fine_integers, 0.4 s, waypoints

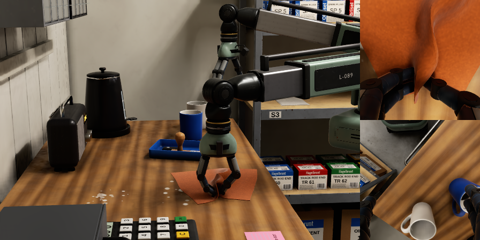R 618 126 1063, 0 0 -100, 0 100 0, 126, tips 0 -75 146, 12 74 147, -12 74 147. L 259 643 899, 0 0 -100, -72 -69 0, 6, tips 0 11 143, 12 -13 145, -12 -12 145. Camera -524 1639 1365, 66 -72 -22, -74 -67 -1
61786,12572,106308,0,31413,-29,12610,0,-7487,14559,1152,7361,14675,-1152,7361,14675,25880,64302,89892,-28868,12319,-23,592,0,1062,14259,1151,-1287,14500,-1152,-1194,14470

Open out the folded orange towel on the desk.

61779,12564,106311,0,31414,-15,12610,0,-7487,14560,1151,7360,14675,-1151,7360,14675,25878,64305,89883,-28867,12318,-24,0,0,677,14195,1152,-847,14416,-1152,-813,14399
